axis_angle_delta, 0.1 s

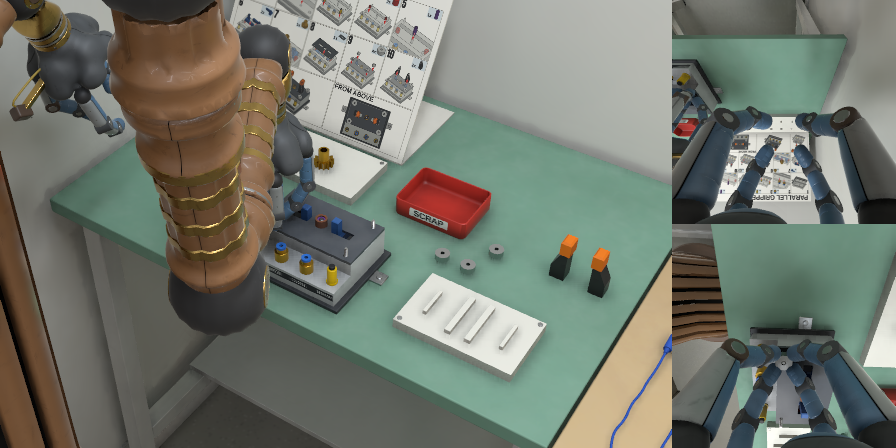R 475 72 78, 0 0 -100, 82 -57 0, 18, tips 0 -19 177, 19 0 178, 0 18 177, -19 0 178. L 380 304 221, 46 6 -88, -72 61 -33, 50, tips 0 35 179, 35 0 179, 0 -35 179, -34 0 179. Base. Camera -348 -800 1102, 56 50 -66, 67 -74 0

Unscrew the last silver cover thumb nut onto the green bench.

right position: 0.0 0.0 0.1; rotation: 0.00 0.00 1.00 23.0; gripper: 0.3; thumb: 0.0 0.9 -0.5; index: -1.5 -0.1 -0.8; middle: 0.0 -1.3 -0.7; ring: 1.5 0.1 -0.8
left position: 0.0 0.0 0.0; rotation: 1.00 -0.09 0.05 0.1; gripper: 4.9; thumb: 0.0 0.0 -0.1; index: 0.0 0.0 0.0; middle: 0.0 0.0 0.0; ring: 0.0 0.0 0.0
base: 0.0 0.0 0.0
